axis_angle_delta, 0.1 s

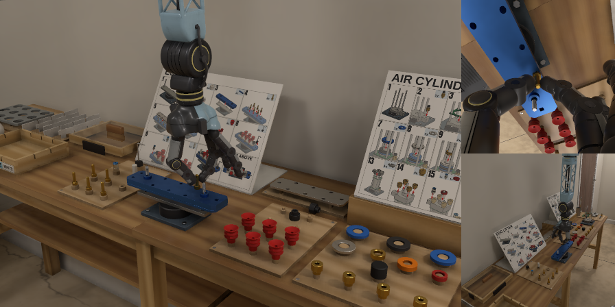R 627 -53 891, 5 -3 -100, 86 -50 6, 4, tips 0 -16 175, 30 95 176, 0 12 178, -30 95 177. Base. Camera -279 -722 1381, 79 50 -36, 53 -85 -1

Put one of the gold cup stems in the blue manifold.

position: 0.0 0.0 0.0; gripper: 0.7; thumb: 0.0 -0.1 0.0; index: 0.0 0.1 0.0; middle: 0.0 0.1 0.0; ring: 0.0 0.0 0.0
base: 0.0 0.0 0.0
